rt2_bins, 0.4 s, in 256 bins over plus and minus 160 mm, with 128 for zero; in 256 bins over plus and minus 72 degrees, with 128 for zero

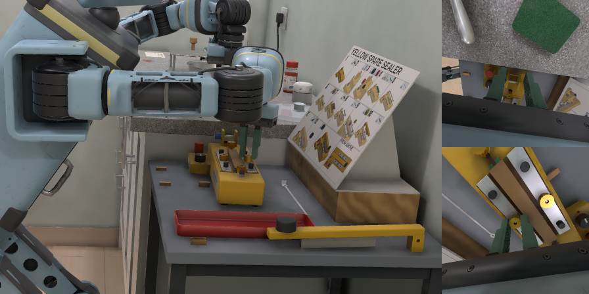R 490 24 87, 0 0 -100, -91 42 0, 18. L 452 259 187, 0 0 -100, 100 -1 0, 30. Base. Camera 217 -1636 536, 12 96 -25, 99 -10 9

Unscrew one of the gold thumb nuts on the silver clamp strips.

0 128 128 128 128 128 64 187 128 128 128 128 128 128 185 128 128 128
